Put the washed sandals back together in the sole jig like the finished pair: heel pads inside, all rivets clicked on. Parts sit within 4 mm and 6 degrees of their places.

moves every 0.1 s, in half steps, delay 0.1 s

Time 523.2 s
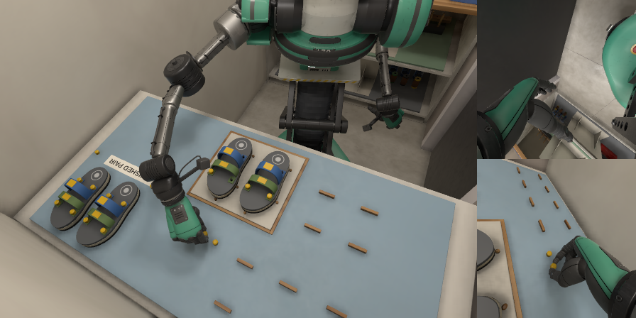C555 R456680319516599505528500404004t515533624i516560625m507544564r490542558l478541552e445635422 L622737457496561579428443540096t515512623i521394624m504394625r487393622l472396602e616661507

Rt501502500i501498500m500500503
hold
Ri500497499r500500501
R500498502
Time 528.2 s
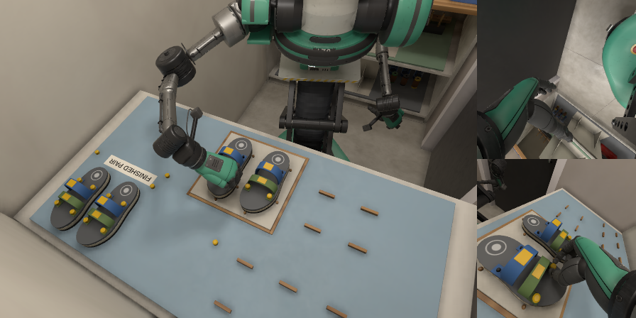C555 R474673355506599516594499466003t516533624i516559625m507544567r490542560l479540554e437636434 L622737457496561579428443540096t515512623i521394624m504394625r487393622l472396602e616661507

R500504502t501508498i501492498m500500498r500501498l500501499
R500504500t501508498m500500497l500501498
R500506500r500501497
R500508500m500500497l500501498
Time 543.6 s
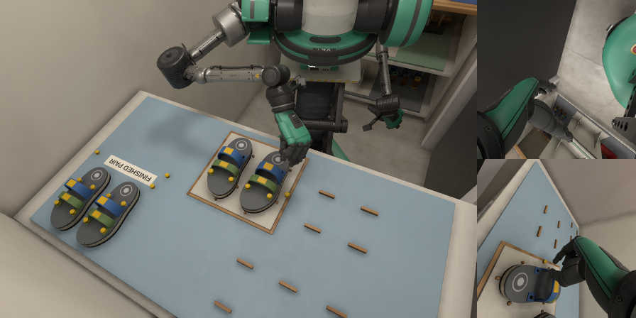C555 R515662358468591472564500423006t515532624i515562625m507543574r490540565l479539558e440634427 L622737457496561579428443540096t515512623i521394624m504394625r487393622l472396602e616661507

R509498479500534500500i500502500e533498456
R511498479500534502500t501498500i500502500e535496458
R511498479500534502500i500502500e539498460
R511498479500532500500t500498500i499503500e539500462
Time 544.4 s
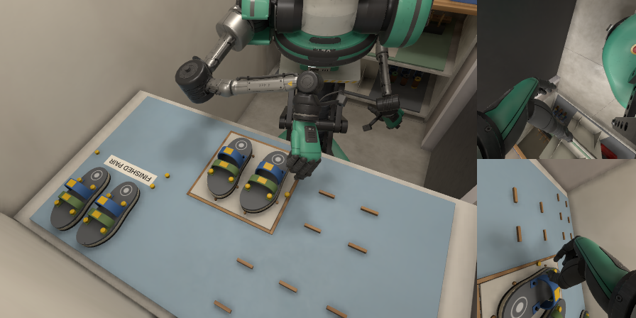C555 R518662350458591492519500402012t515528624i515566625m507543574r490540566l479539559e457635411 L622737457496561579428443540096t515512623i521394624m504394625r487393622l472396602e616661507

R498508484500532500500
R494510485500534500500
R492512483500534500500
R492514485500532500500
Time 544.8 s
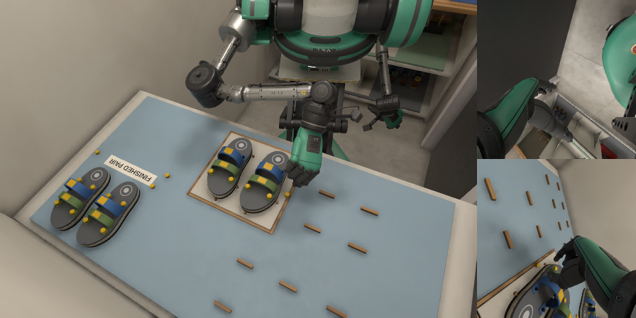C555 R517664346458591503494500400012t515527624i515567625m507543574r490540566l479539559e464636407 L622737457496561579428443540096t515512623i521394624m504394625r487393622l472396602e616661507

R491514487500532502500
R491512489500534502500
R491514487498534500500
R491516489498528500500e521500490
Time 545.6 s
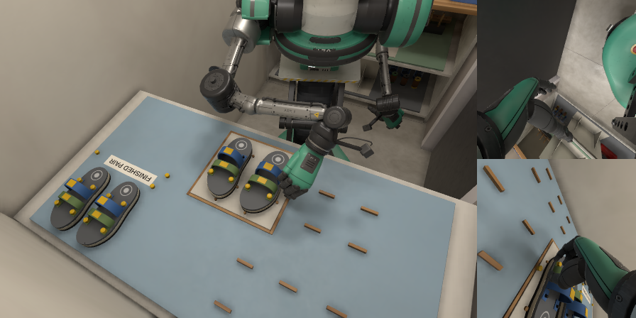C555 R514671343461591517459500409012t515527624i515567625m507543574r490540566l479539559e472638404 L622737457496561579428443540096t515512623i521394624m504394625r487393622l472396602e616661507

hold
hold
hold
R500504502498498496500
R497508506497494492500
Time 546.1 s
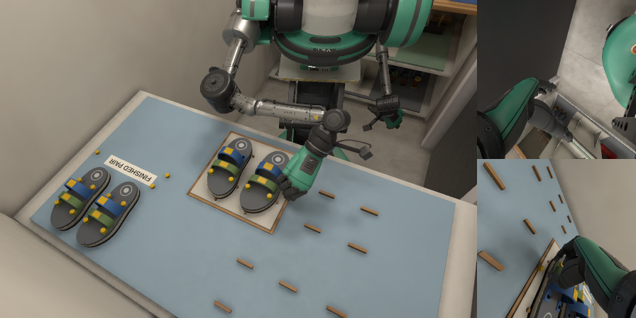C555 R514672343462591517460500408012t515527624i515567625m507543574r490540566l479539559e471639404 L622737457496561579428443540096t515512623i521394624m504394625r487393622l472396602e616661507

R495514507495492487500
R495518507494490483500
R497516506494490485500
R497512506495492489500
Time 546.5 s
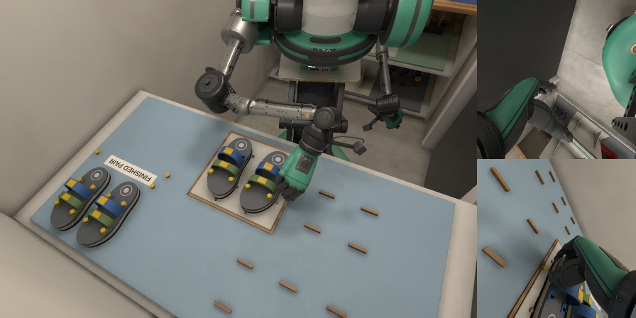C555 R514676344470595511466500406012t515527624i515567625m507543574r490540566l479539559e465642408 L622737457496561579428443540096t515512623i521394624m504394625r487393622l472396602e616661507

R500504504497496494500
hold
hold
hold
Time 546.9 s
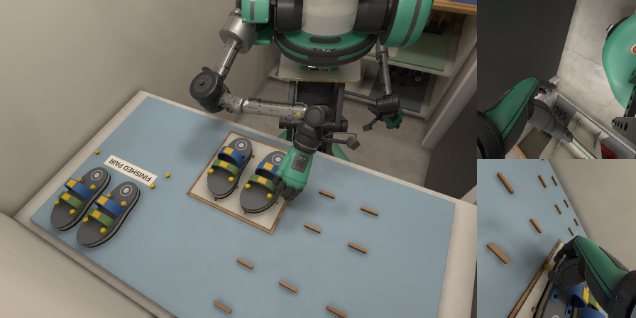C555 R514677344473596509468500405012t515527624i515567625m507543574r490540566l479539559e463643410 L622737457496561579428443540096t515512623i521394624m504394625r487393622l472396602e616661507

R500504498
R498508498
R498512500
R500516500
R500516500
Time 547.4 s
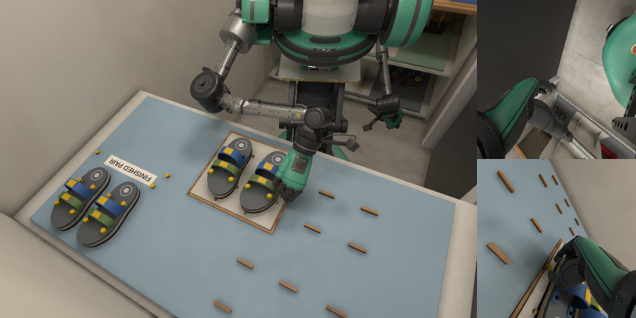C555 R513679344473596509468500405012t515527624i515567625m507543574r490540566l479539559e463644410 L622737457496561579428443540096t515512623i521394624m504394625r487393622l472396602e616661507

R502512500
R500508500
hold
R500502502
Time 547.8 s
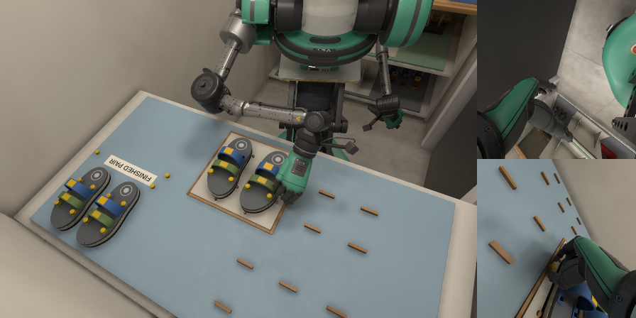C555 R514681344473596509468500405012t515527624i515567625m507543574r490540566l479539559e463645411 L622737457496561579428443540096t515512623i521394624m504394625r487393622l472396602e616661507

Rt500499501
hold
hold
Rt500500501i500498500
Rt500503499i500496499r500500499
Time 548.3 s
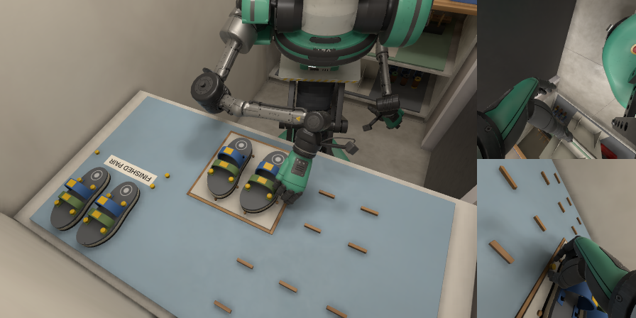C555 R514681344473596509468500405011t515528624i515566625m507543574r490540566l479539559e463645411 L622737457496561579428443540096t515512623i521394624m504394625r487393622l472396602e616661507

R498502500t501509498i501491498m500500498r500501498l500501498
Rt500500499i500499500m500500501r500501500l500500501
Rt500498501r500500501l500500501
Rt500495501i499504501
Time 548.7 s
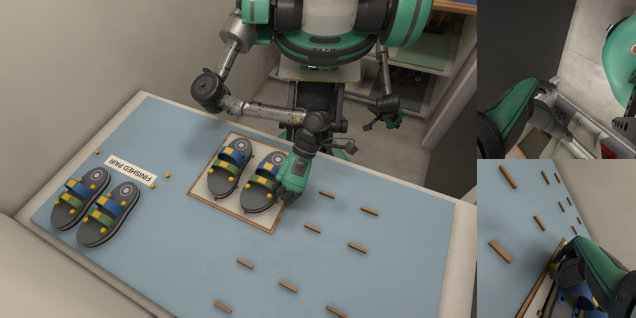C555 R513681344473596509468500405006t515532623i516563625m507543574r490541566l479539559e463645411 L622737457496561579428443540096t515512623i521394624m504394625r487393622l472396602e616661507

Rt500495501
Rt500500501i500498500
Rt500504500i500496500
Rt500504500
Rt500505500i500496500
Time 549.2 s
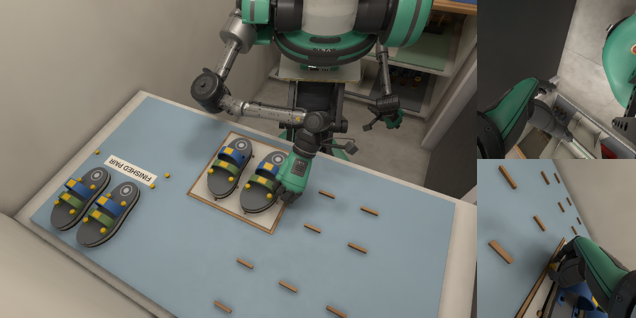C555 R514681344473596509468500405006t514532624i515562625m507543575r490540566l479539560e463645411 L622737457496561579428443540096t515512623i521394624m504394625r487393622l472396602e616661507

Rt501504500i501496500
Rt501505500i501495500
Rt501503499i500498499
Rt502507498i501494498m500500498r500500498l500500498
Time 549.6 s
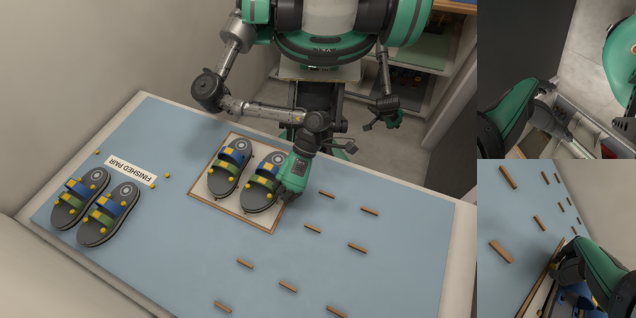C555 R514681344473596509468500405003t514533625i516559626m507543575r490540566l479539560e463645411 L622737457496561579428443540096t515512623i521394624m504394625r487393622l472396602e616661507

Rt502508497m500500497r500500497l501500497
Rt501509498i501493498m500500497r500500497
Rm500500497r500500497l501501497
Rm500500497r500500497
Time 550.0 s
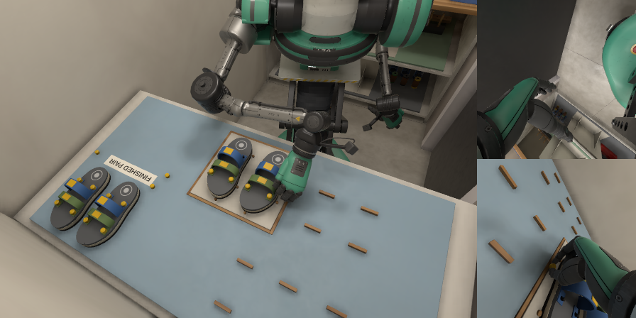C555 R513681344473596509468500405001t514534624i516559625m507543572r490540563l479539557e463645411 L622737457496561579428443540096t515512623i521394624m504394625r487393622l472396602e616661507

Rm500500497r500500497l500500498
Rm500500497r500500497l500500498
R500496500
R502490500m500500497r500501498l500501498
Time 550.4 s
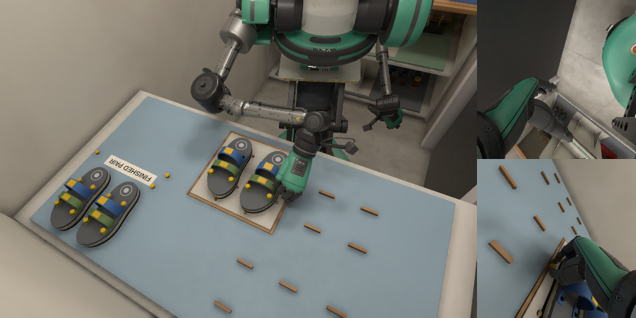C555 R514681344473596509468500405001t514535625i516559625m507543568r490540560l479540554e463645411 L622737457496561579428443540096t515512623i521394624m504394625r487393622l472396602e616661507

R502490500t501506498i501494498
Rt501504499i500496499m500501499r500502499l500501500
R500498500r500501501l500500501
Ri501496499m499500501l500500502
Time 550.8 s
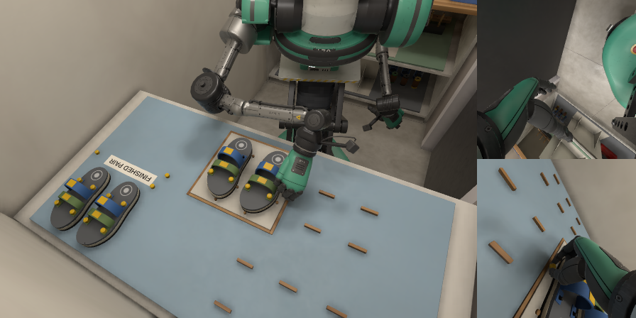C555 R514680344473596509468500405002t515535625i516559625m507544566r490542558l479541553e463644410 L622737457496561579428443540096t515512623i521394624m504394625r487393622l472396602e616661507

R500498500m499500502r500500502
R500492500
R502486502
R502478504
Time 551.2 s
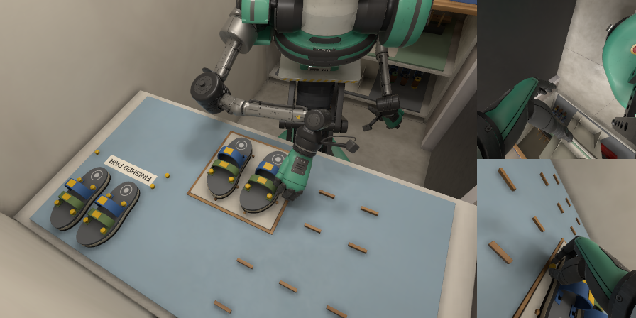C555 R514679344473596509468500405002t515535625i516559626m506544568r490542560l479541554e463644410 L622737457496561579428443540096t515512623i521394624m504394625r487393622l472396602e616661507

R503472504
R507472507500492500500e492484497
R511476511500480500500e485484504
R510480519500472500500e478490512
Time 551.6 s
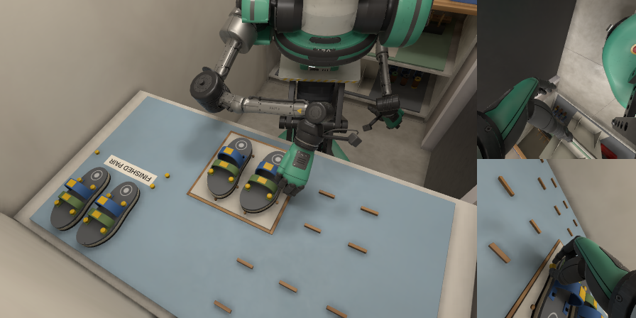C555 R515673346473596507472499404002t515535625i516559626m506544568r490542560l479541554e462641410 L622737457496561579428443540096t515512623i521394624m504394625r487393622l472396602e616661507

R510482521500470500500e474494513
R512486522502468500500e474496513
R512486520502468500500e476494513
R510486517500468498500
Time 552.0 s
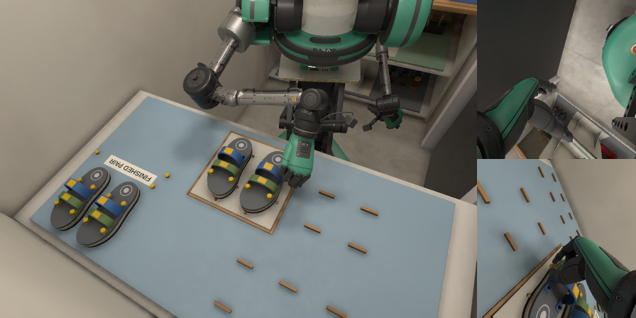C555 R517670350472596501495500400002t515535625i516559626m506544568r490542560l479541554e457640413 L622737457496561579428443540096t515512623i521394624m504394625r487393622l472396602e616661507

R508490517500468498500
R502494518500466500500
R496498516500466500500
R494500515500468500500
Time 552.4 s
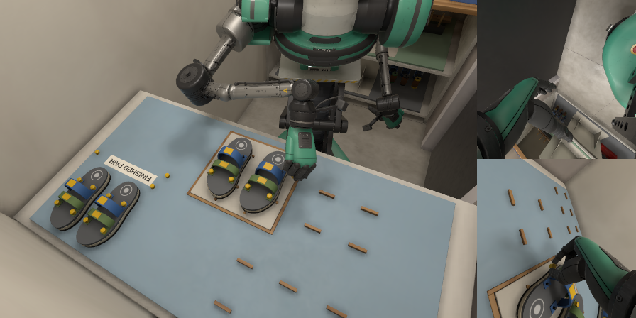C555 R518668353472596494519500402002t515535625i516559626m506544568r490542560l479541554e451639417 L622737457496561579428443540096t515512623i521394624m504394625r487393622l472396602e616661507

R492500513500468498500
R492498513500468498500
R492498515500468500500
R494500515500468500500
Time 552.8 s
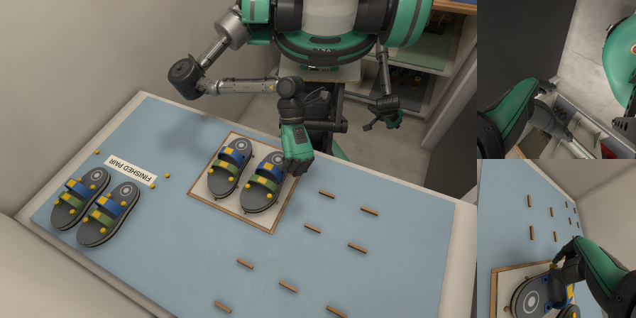C555 R517668356475596488542499409002t515535625i516559626m506544568r490542560l479541554e444639424 L622737457496561579428443540096t515512623i521394624m504394625r487393622l472396602e616661507

R492500515500468500500
R488502513502468500500
R487504510502466498500
R485506510500466498500e474488535
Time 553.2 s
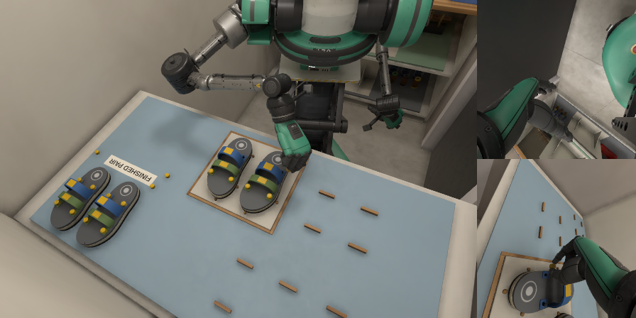C555 R515668359478596483563500422002t515535625i516559626m506544568r490542560l479541554e439638431 L622737457496561579428443540096t515512623i521394624m504394625r487393622l472396602e616661507

R483508510500470500500
R485510506500476500500t501505498i500495498
R488510501500482498500t501504499
R492508499i500496499
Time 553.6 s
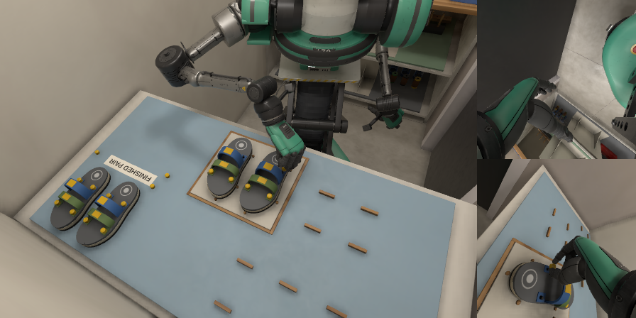C555 R512670360482596478577500437002t515535624i516559625m506544568r490542560l479541554e435636436 L622737457496561579428443540096t515512623i521394624m504394625r487393622l472396602e616661507

R496506500
R500504500
hold
hold
